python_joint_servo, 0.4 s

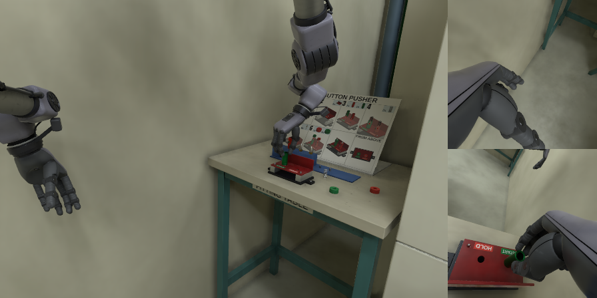R joints 22 25 51 57 -94 -120, 409 -408 946, 1 0 -100, -19 98 0, 18, tips 15 30 124, 22 62 125, 5 62 125, -11 40 66, -27 38 59. L joints -39 6 114 21 -70 8, 130 230 934, -52 -32 -79, -84 1 54, 96, tips 15 12 123, 26 -105 124, 5 -106 125, -16 -106 122, -40 -102 103. Torso joints 730. Base. Camera -488 -38 1253, 94 -16 -30, -16 -99 1
right.servo_j([0.383, 0.436, 0.890, 0.986, -1.640, -2.096])
right.gripper.move(0.018)
right.move_thumb(0.015, 0.030, 0.124)
right.move_index(0.022, 0.062, 0.125)
right.move_middle(0.005, 0.062, 0.125)
right.move_ring(-0.011, 0.040, 0.066)
right.move_little(-0.027, 0.038, 0.059)
left.servo_j([-0.673, 0.101, 1.988, 0.362, -1.220, 0.135])
left.gripper.move(0.096)
left.move_thumb(0.015, 0.012, 0.123)
left.move_index(0.026, -0.105, 0.124)
left.move_middle(0.005, -0.106, 0.125)
left.move_ring(-0.016, -0.106, 0.122)
left.move_little(-0.040, -0.102, 0.103)
torso.move(0.730)
base.move(0.000, 0.000, 0.000)

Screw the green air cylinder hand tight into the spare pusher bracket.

right.servo_j([0.416, 0.420, 0.847, 0.941, -1.678, -2.157])
right.gripper.move(0.000)
right.move_thumb(0.018, 0.058, 0.113)
right.move_index(0.021, 0.049, 0.120)
right.move_middle(0.005, 0.050, 0.120)
right.move_ring(-0.011, 0.040, 0.063)
right.move_little(-0.027, 0.038, 0.056)
left.servo_j([-0.673, 0.103, 1.988, 0.365, -1.220, 0.135])
